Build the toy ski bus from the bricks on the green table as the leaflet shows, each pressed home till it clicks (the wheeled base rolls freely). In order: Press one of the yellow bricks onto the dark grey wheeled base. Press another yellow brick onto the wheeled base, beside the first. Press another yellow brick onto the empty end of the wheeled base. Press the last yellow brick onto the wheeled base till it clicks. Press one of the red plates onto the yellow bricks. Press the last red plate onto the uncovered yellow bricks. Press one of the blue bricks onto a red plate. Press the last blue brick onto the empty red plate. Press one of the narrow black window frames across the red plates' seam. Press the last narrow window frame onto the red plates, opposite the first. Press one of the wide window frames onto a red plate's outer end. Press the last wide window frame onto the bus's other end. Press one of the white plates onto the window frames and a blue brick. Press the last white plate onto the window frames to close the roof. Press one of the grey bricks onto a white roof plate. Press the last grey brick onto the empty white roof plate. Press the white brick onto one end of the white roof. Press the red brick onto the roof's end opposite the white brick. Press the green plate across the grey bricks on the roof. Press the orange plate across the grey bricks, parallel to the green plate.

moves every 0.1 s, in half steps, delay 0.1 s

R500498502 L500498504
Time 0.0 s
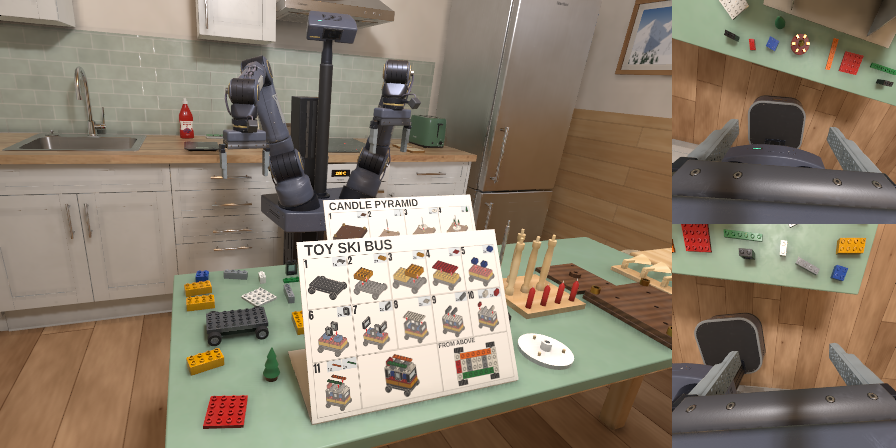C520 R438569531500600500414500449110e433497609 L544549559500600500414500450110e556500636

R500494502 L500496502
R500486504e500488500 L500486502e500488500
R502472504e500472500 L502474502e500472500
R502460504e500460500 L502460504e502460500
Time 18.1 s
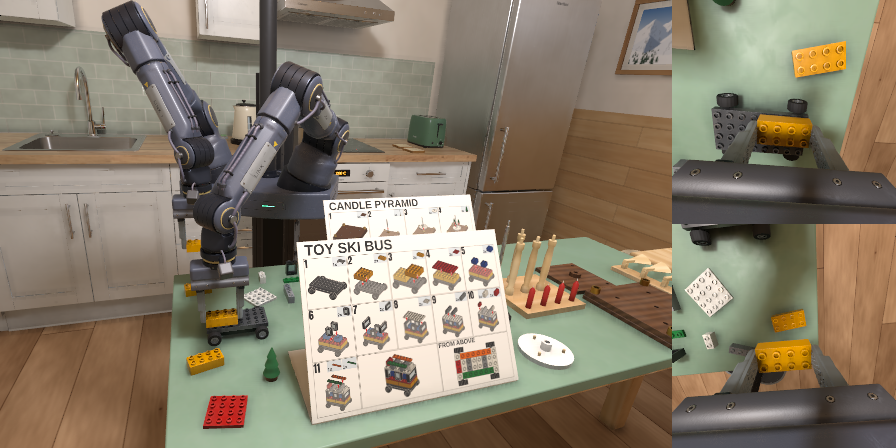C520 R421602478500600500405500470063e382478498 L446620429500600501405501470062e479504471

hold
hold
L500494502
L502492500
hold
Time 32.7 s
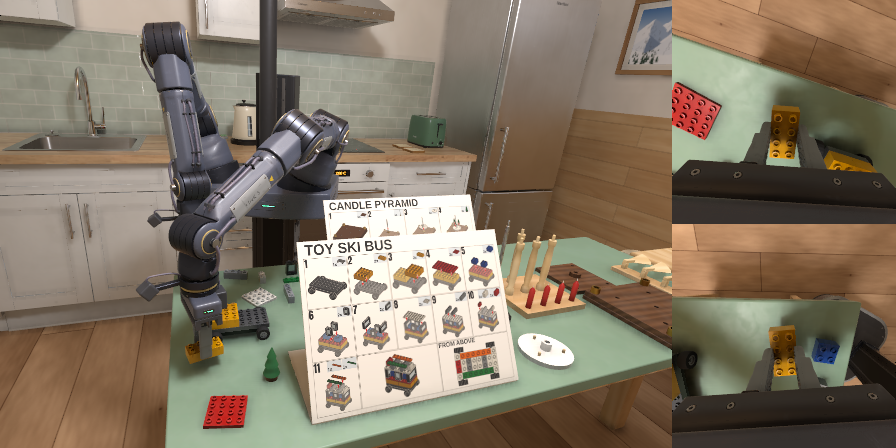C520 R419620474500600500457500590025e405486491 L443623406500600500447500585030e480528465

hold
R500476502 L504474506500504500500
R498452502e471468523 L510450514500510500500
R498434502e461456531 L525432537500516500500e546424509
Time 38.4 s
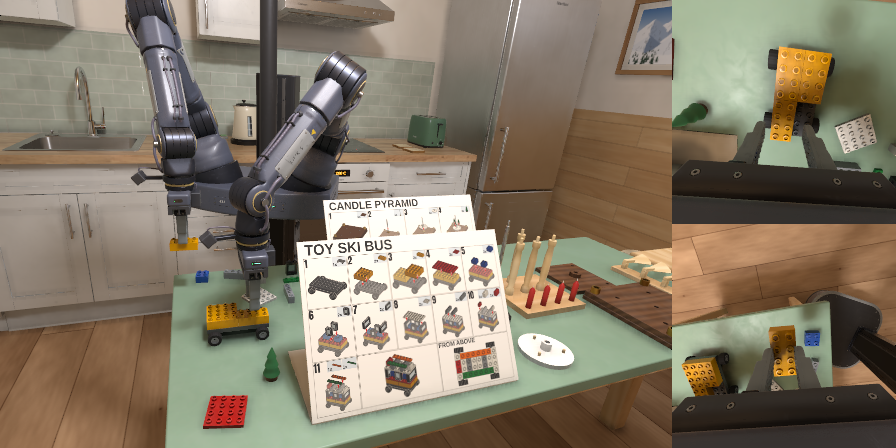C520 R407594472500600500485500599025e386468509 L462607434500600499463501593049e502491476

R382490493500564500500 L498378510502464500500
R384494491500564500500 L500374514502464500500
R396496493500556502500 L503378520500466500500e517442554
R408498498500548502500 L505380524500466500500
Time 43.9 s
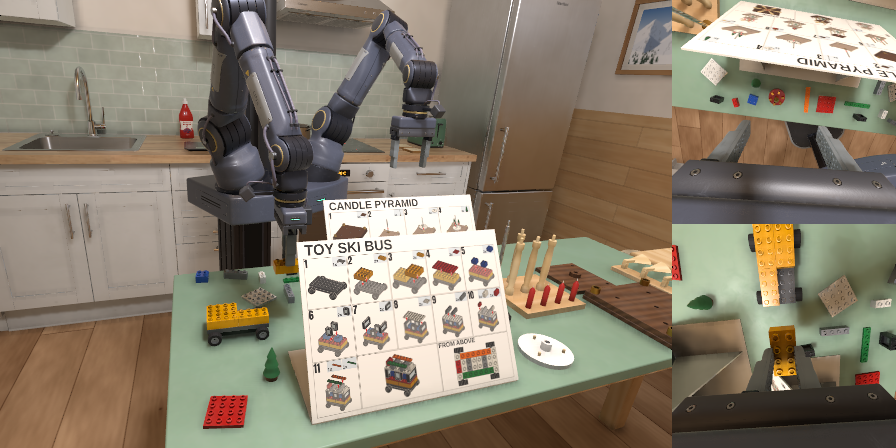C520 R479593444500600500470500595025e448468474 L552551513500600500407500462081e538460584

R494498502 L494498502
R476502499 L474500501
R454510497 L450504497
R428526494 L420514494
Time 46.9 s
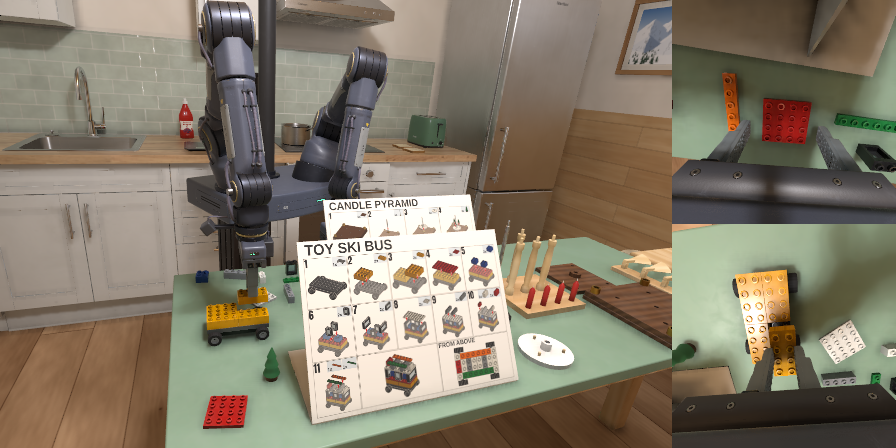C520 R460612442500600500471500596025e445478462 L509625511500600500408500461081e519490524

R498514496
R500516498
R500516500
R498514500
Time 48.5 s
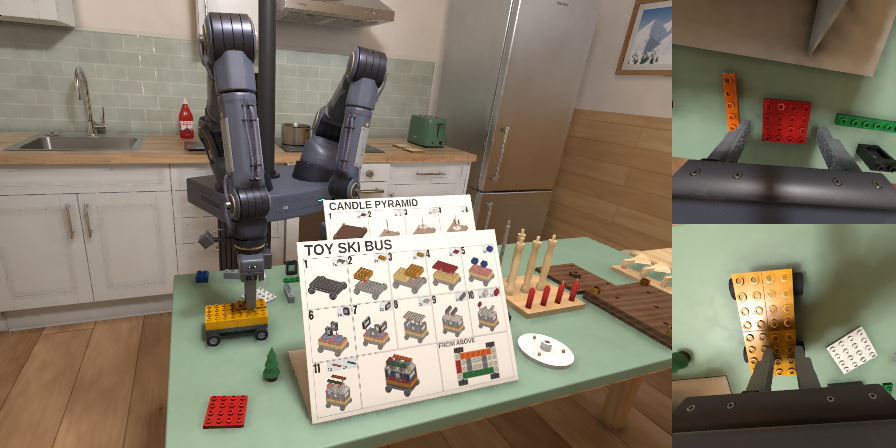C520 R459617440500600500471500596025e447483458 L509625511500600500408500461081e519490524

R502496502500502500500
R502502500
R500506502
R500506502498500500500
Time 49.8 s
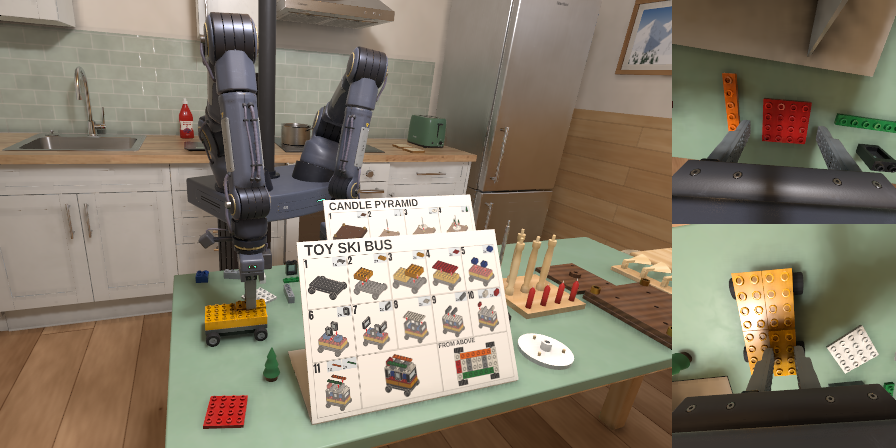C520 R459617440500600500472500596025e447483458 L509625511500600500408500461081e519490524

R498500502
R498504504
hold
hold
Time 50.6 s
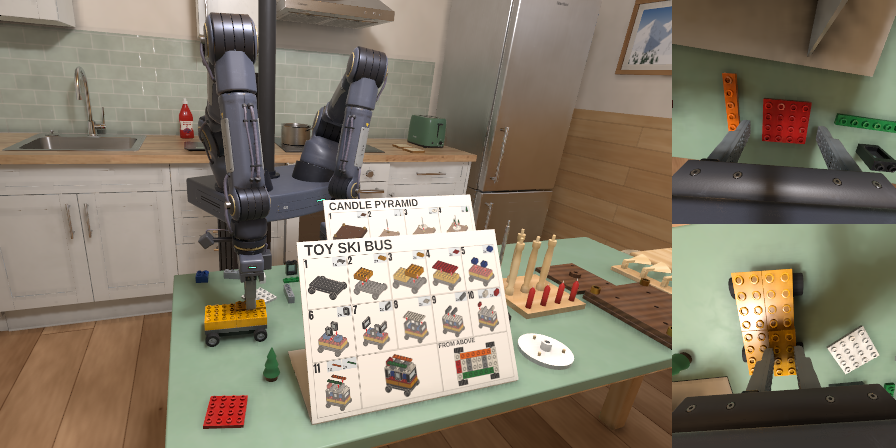C520 R459617440500600500472500596025e447483459 L509625511500600500408500461081e519490524

hold
R498502500
R500506500500502500500
R500506500
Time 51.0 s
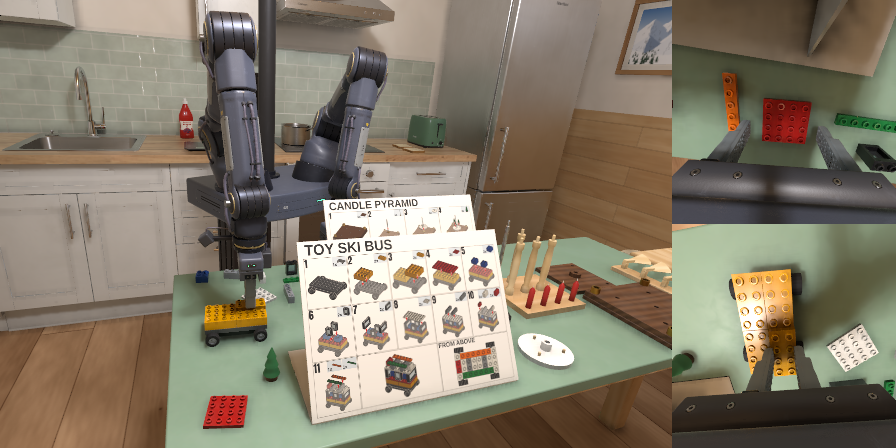C520 R459617440500600500474500597025e447483458 L509625511500600500408500461081e519490524

hold
hold
hold
hold
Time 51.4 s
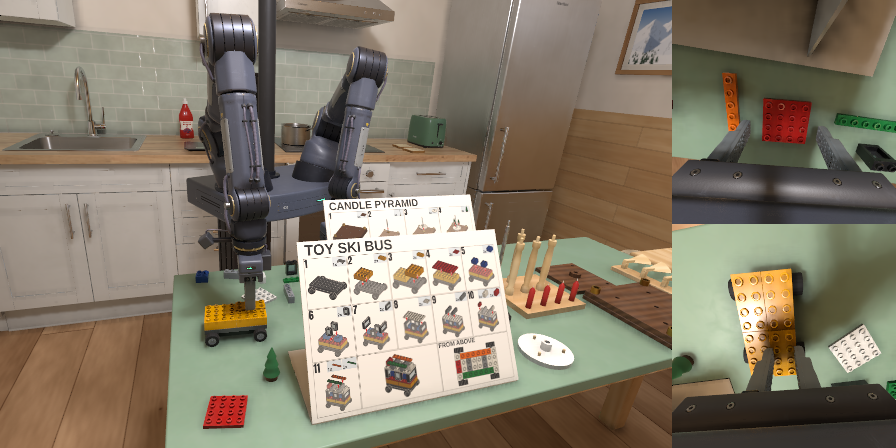C520 R459618440500600500474500597025e447484458 L509625511500600500408500461081e519490524

R500500502500500500515
R500500502500500500508
hold
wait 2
R500500502
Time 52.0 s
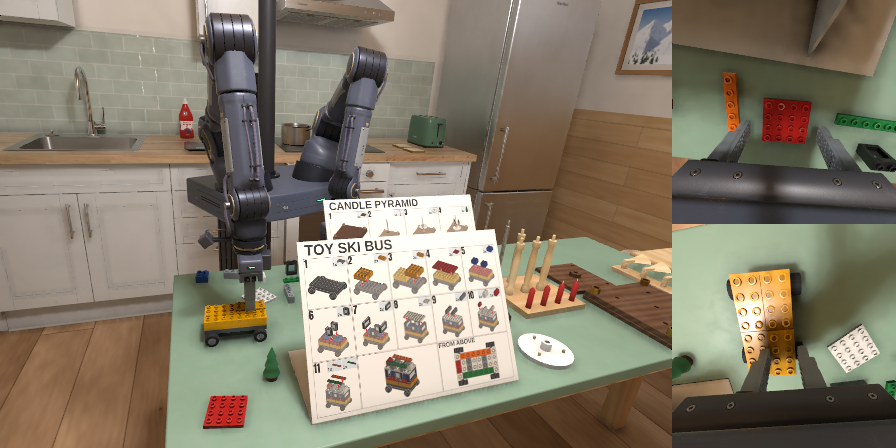C520 R459618439500600500474500597033e447484458 L509625511500600500408500461081e519490524

R500496504
R500492504
R500488504
R500488504
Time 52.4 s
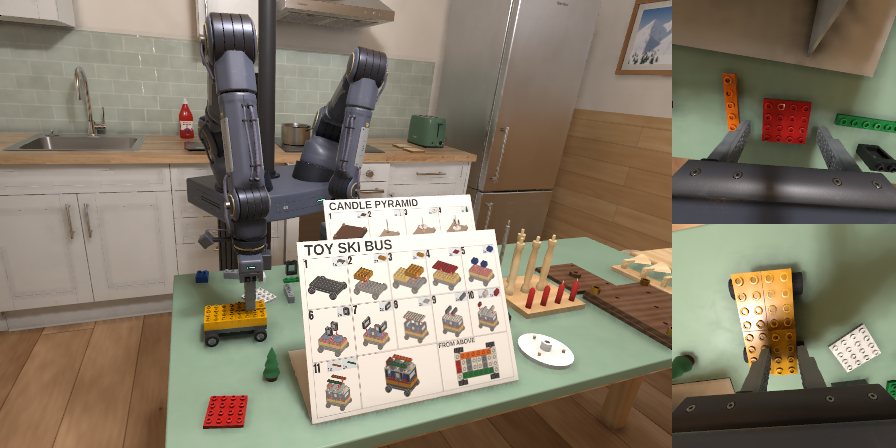C520 R459617440500600500475500597033e447483459 L509625511500600500408500461081e519490524

R500492502
hold
hold
R500498502498500500475
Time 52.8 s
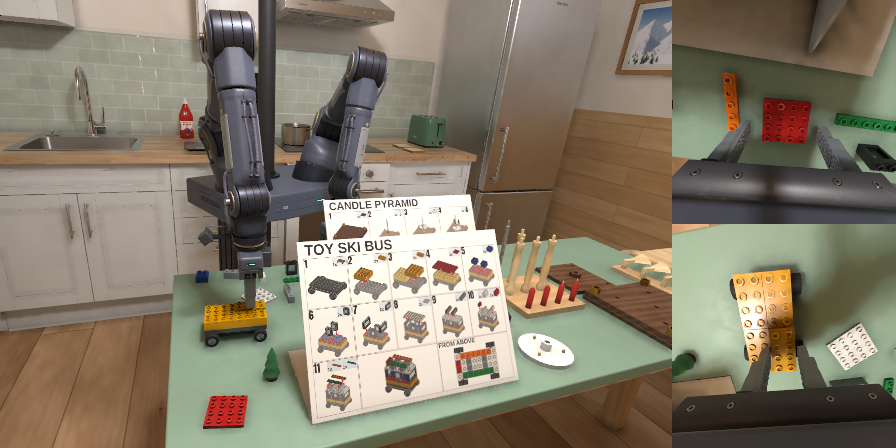C520 R459616440500600500474500597033e447482459 L509625511500600500408500461081e519490524

hold
hold
hold
hold
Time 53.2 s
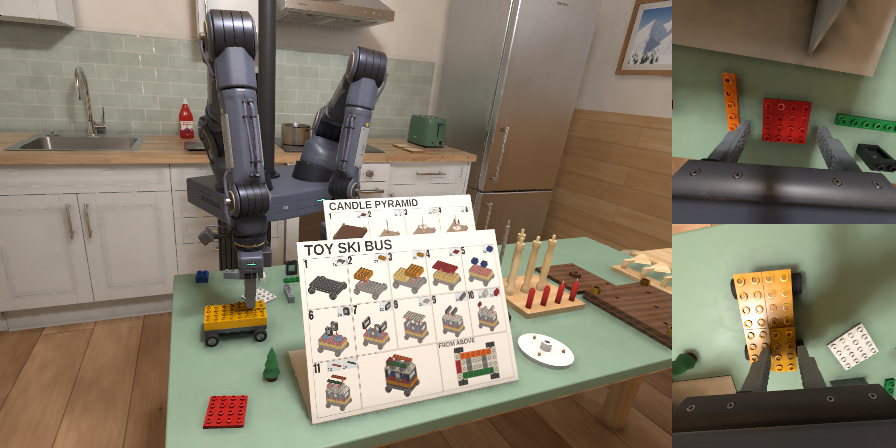C520 R459616440500600499474501597033e447482459 L509625511500600500408500461081e519490524

hold
hold
R502502502
R502506502
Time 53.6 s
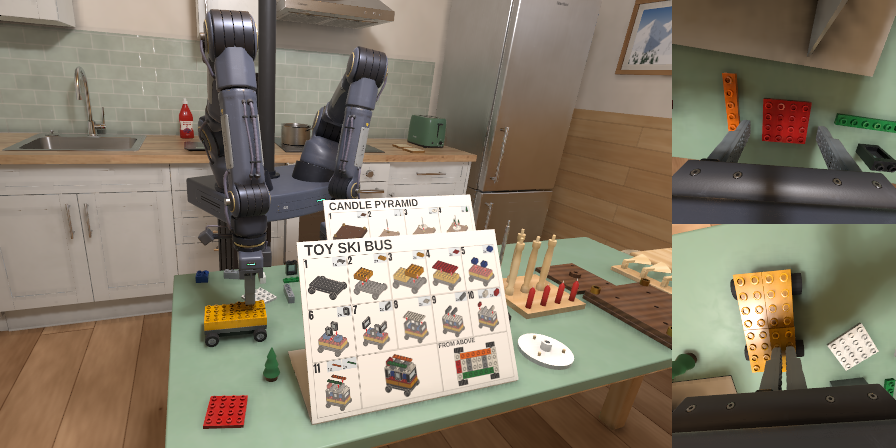C520 R459616440500600499474501597005e447482459 L509625511500600500408500461081e519490524

R502512502
R500514502
R498518502
R498524502
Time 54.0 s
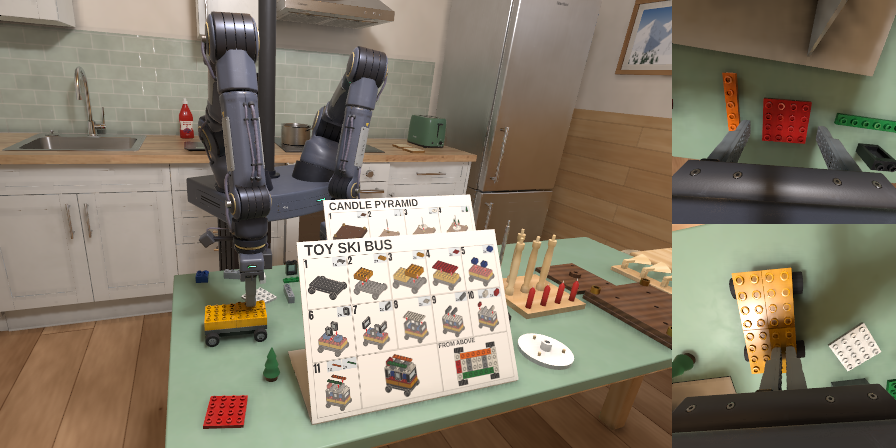C520 R459617440500600499475501597005e448483458 L509625511500600500408500461081e519490523

R498524504
R500500500
hold
hold
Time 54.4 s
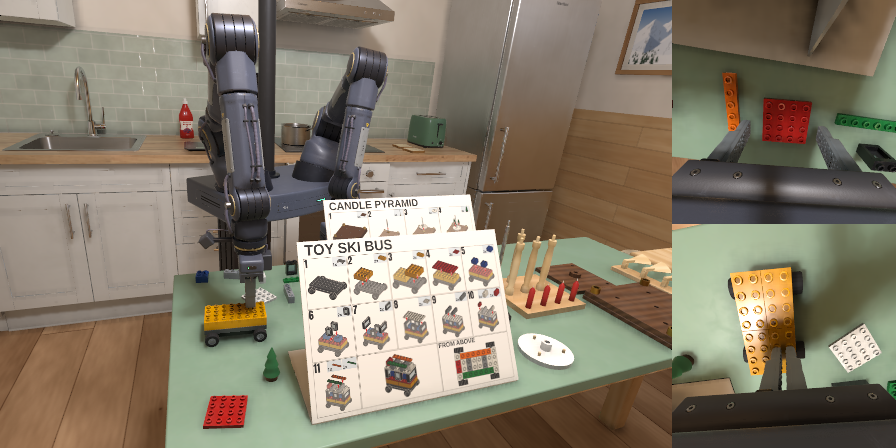C520 R459618439500600500475500597005e448484458 L509625511500600500408500461081e519490524

hold
hold
R502476502 L498510500
R502448498500502500540 L496520498
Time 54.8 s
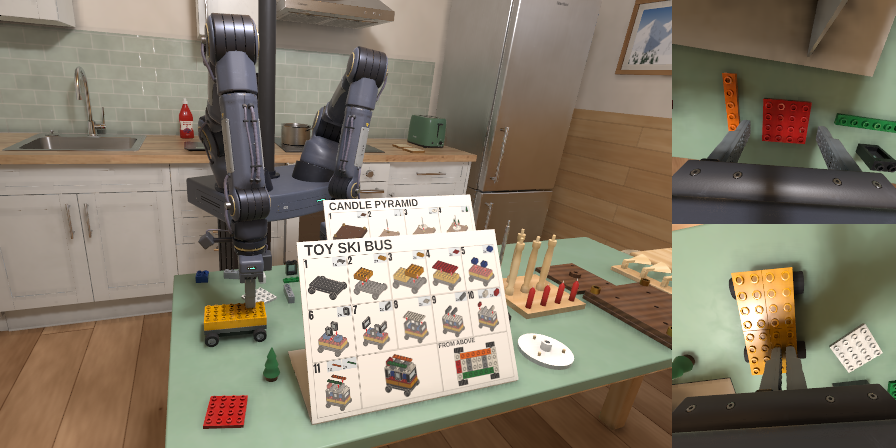C520 R459616439500600499475501597005e447482459 L509626510500600500408500461081e518491523

R500418486500504500540 L496522500
R497402468500504500540 L496520504
R500402440500506500540 L498516504
R502418414500506500540 L500512502500500500460
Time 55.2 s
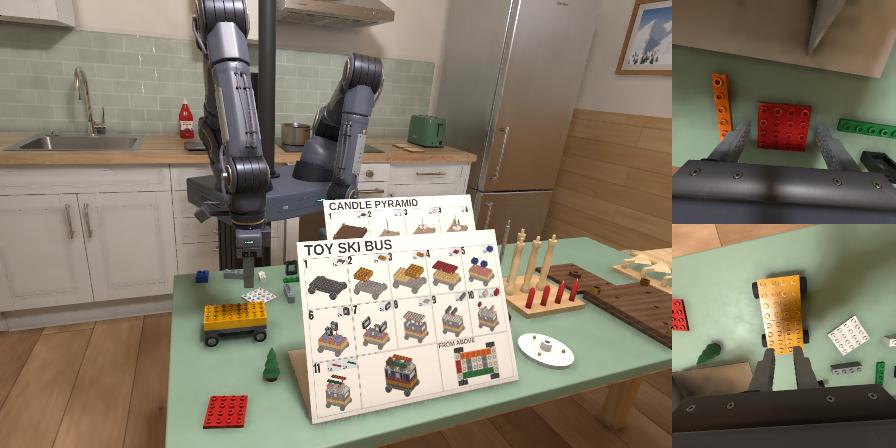C520 R459597432500600499478501598037e440471468 L508631510500600500408500461081e516494520

R501446392500506500540 L502506500500500500460
R501470378500506500531 L500502502500500500460
R503494380500506500500
R505510382500506500500
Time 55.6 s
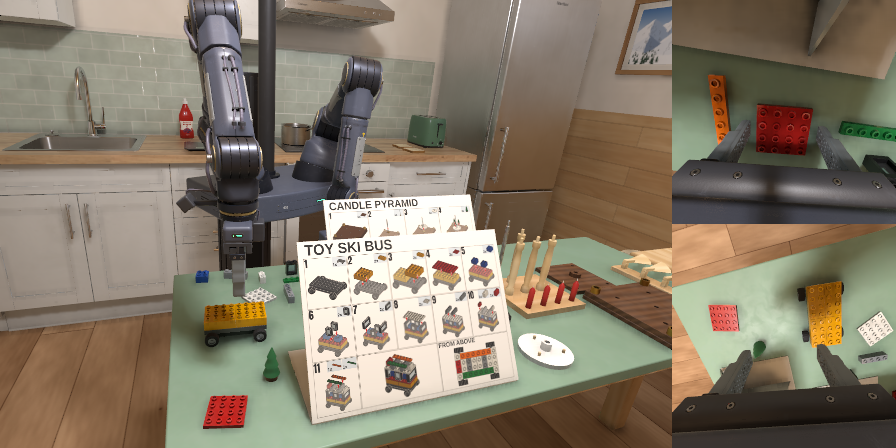C520 R460590406500600500482500598082e440478461 L509632510500600500408500461070e516495519

R505534384498506500500 L500498502500500500460
R503558392498506500500 L500498502500500500490
R502586408498506500500 L500500502498500500490
R502604428498506500500 L500500502498500500490
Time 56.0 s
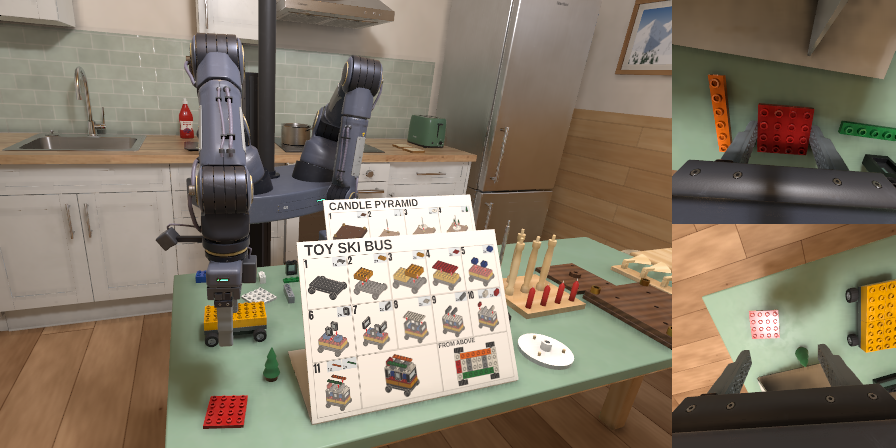C520 R461602383500600500487500599082e444500447 L509631510500600500408500461063e515495519

R501602460498506500500
R500594484498506500500
R500568498
R500546502 L500498504
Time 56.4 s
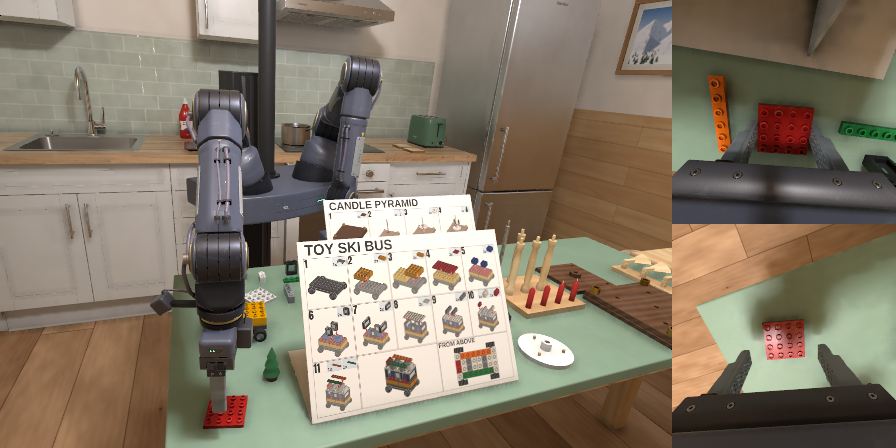C520 R461622377500600501491499600082e446519441 L509631510500600500408500461063e515495519

R500522502 L500492504
R500506502 L500482502
L500470502
L502466502
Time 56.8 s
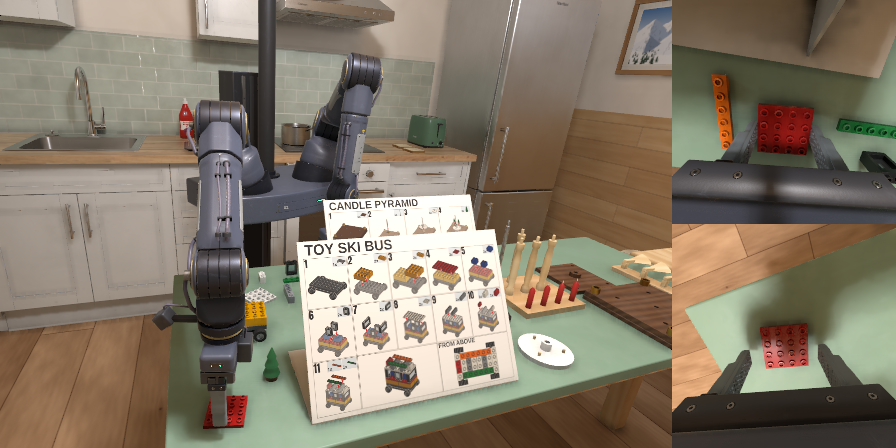C520 R461625377500600500491500600082e446522440 L509628510500600499408500461063e516492522

L502476504
hold
hold
hold
hold
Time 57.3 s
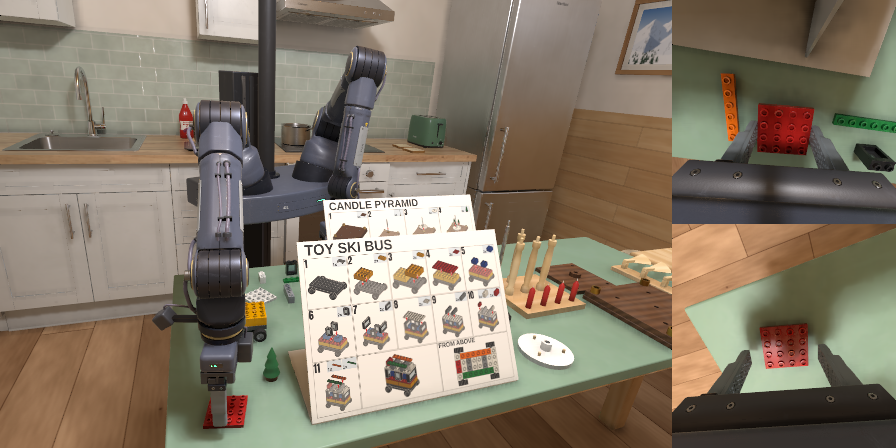C520 R461625377500600500491500600082e446522440 L509625510500600500408500461063e518489524

hold
L498500502
hold
L500500502
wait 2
R500506506 L500482502
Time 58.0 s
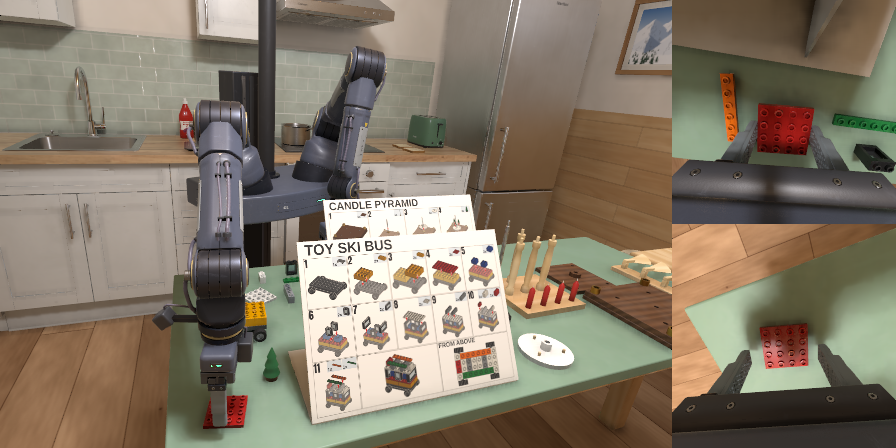C520 R461625377500600500491500600082e446522440 L509625510500600500408500461063e518490523

R500516508500502500500 L498462502
R500522506 L498440502
R500520502 L500428504502500500500
R500518502 L500426504
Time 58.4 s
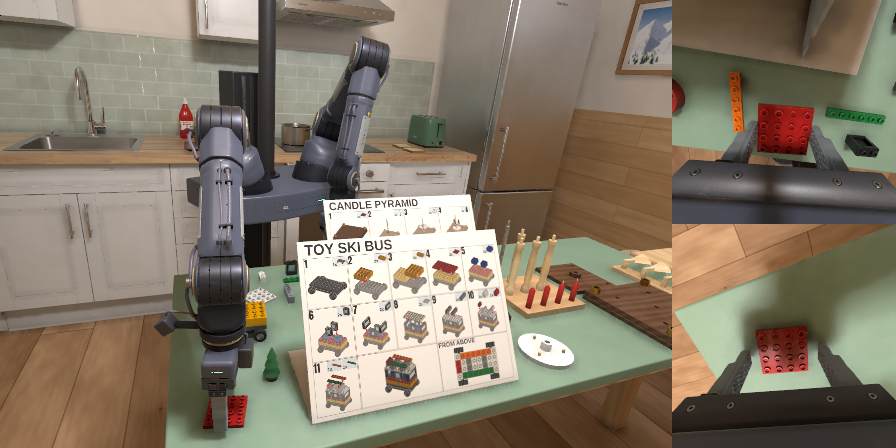C520 R461630378500600500491500600082e446525440 L509613510500600500408500461063e522480532

R500510502498500500460 L498436506
R500504502498500500460 L498450504
R500500502500500500460 L500466502
L500484502
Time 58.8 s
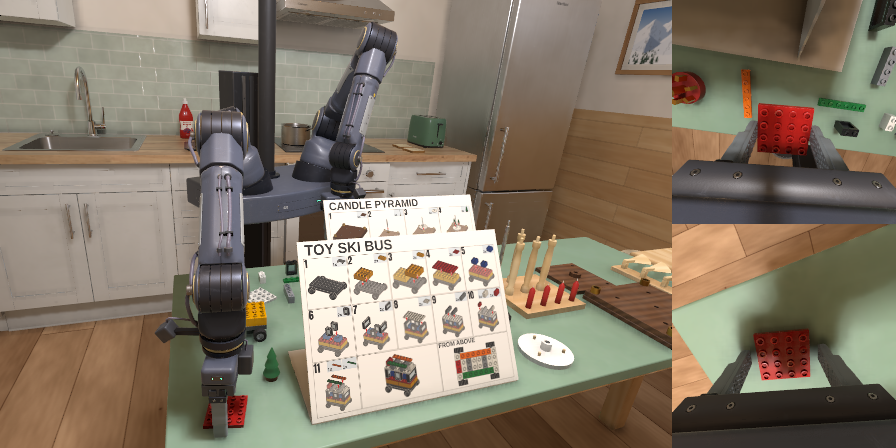C520 R461632377500600500492500600077e447527440 L509603511500600500408500461063e526473541

R500496504500500500460
R500488504500500500460
R500478502500500500490e492488500
R500468502500500500490
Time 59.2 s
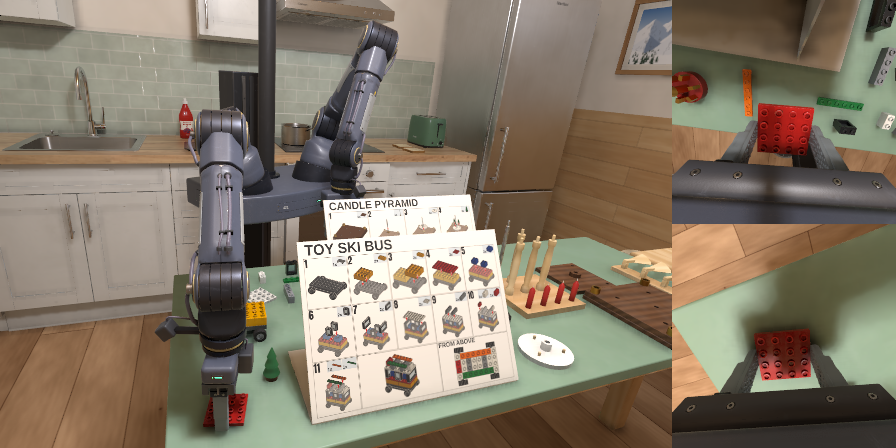C520 R461630378500600500491500600063e446525440 L508602510500600500408500461063e526473541

R500464502500500500490
R500474504
hold
hold
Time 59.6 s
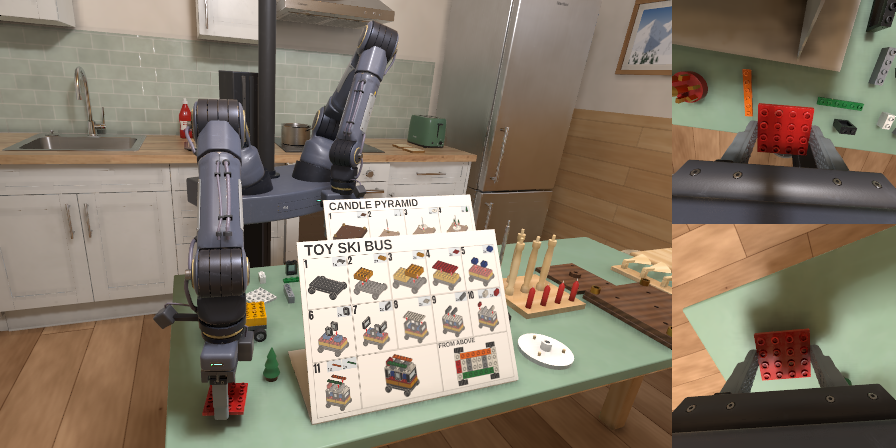C520 R461625378500600500491500600063e445521440 L508602510500600500408500461063e526473541

hold
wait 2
R502472502498498500500
R502444504
R500408508500496500500
